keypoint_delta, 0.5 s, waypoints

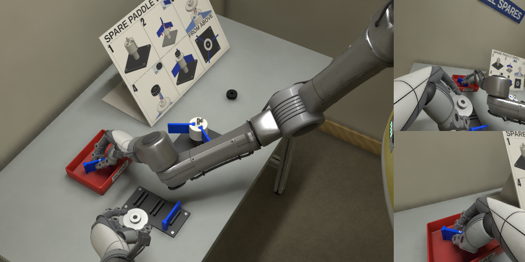R -263 1116 807, -60 79 -14, -33 -8 94, 1, tips 17 41 134, 25 58 135, 6 57 135, -11 46 60. L -136 969 550, 41 61 67, 85 -1 -52, 31, tips 13 -17 134, 17 -80 135, 7 -49 67, -12 -46 60. Camera 1151, 0 77 63, 100 0 0

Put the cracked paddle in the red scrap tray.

R500504499501499496498499505t500499500i500501500m499501500r500500500 L501499499485502509511502492t498482497i502517496m500501501r500500500
